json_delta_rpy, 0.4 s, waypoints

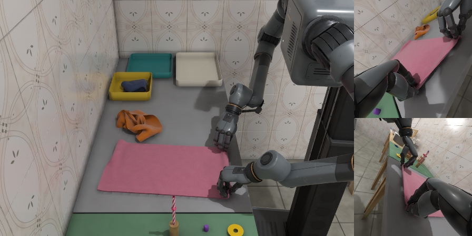R 300 29 845, 9 19 -98, 43 88 21, 0, tips 17 38 124, 24 51 125, 6 52 126, -13 47 121. L 291 254 845, 13 -5 -99, -94 30 -14, 0, tips 15 -37 124, 24 -50 125, 6 -51 126, -13 -48 121. Base. Camera 380 1099 1734, 8 -81 -58, -99 -10 0

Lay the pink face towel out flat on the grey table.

{"right": {"position": {"x": -0.9, "y": -3.2, "z": 14.5}, "rotation": {"roll": -0.4, "pitch": 0.0, "yaw": 0.0}, "grip": 0.01, "thumb": {"thumb_x": 0.5, "thumb_y": -1.5, "thumb_z": -3.0}, "index": {"index_x": 1.0, "index_y": 8.1, "index_z": -1.0}, "middle": {"middle_x": 0.0, "middle_y": 12.5, "middle_z": -0.5}, "ring": {"ring_x": -1.5, "ring_y": 15.7, "ring_z": 1.0}}, "left": {"position": {"x": -3.4, "y": 1.3, "z": 14.8}, "rotation": {"roll": 0.1, "pitch": 0.1, "yaw": -0.1}, "thumb": {"thumb_x": 2.5, "thumb_y": 0.5, "thumb_z": -2.0}, "index": {"index_x": 1.0, "index_y": -9.1, "index_z": -0.5}, "middle": {"middle_x": 0.0, "middle_y": -10.6, "middle_z": -0.5}, "ring": {"ring_x": -1.5, "ring_y": -16.6, "ring_z": 1.0}}}
